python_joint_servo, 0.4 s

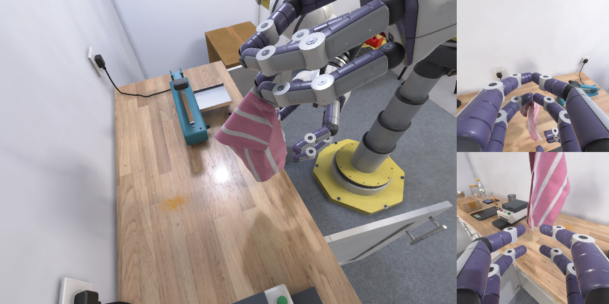R joints 101 32 -106 121 -163 70 8, 832 -61 1007, 92 24 -31, 26 -97 0, 32, tips 30 -29 234, 29 29 234, -29 29 235, -29 -29 235. L joints 90 18 -58 88 -124 64 -60, 933 -62 1275, 72 -56 -40, -62 -79 0, 0, tips 29 7 235, 29 -11 235, -29 -13 235, -29 12 235. Torso joints 530. Camera 1152 144 1469, -34 -51 -79, -76 64 -8
right.servo_j([1.761, 0.565, -1.857, 2.118, -2.850, 1.213, 0.140])
right.gripper.move(0.032)
right.move_thumb(0.030, -0.029, 0.234)
right.move_index(0.029, 0.029, 0.234)
right.move_middle(-0.029, 0.029, 0.235)
right.move_ring(-0.029, -0.029, 0.235)
left.servo_j([1.563, 0.323, -1.004, 1.543, -2.160, 1.109, -1.056])
left.gripper.move(0.000)
left.move_thumb(0.029, 0.007, 0.235)
left.move_index(0.029, -0.011, 0.235)
left.move_middle(-0.029, -0.013, 0.235)
left.move_ring(-0.029, 0.012, 0.235)
torso.move(0.530)

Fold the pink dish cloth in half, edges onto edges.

right.servo_j([1.756, 0.567, -1.857, 2.077, -2.859, 1.148, 0.129])
right.gripper.move(0.033)
right.move_ring(-0.029, -0.030, 0.235)
left.move_thumb(0.029, -0.021, 0.219)
left.move_index(0.029, 0.031, 0.211)
left.move_middle(-0.029, 0.031, 0.211)
left.move_ring(-0.029, -0.030, 0.211)
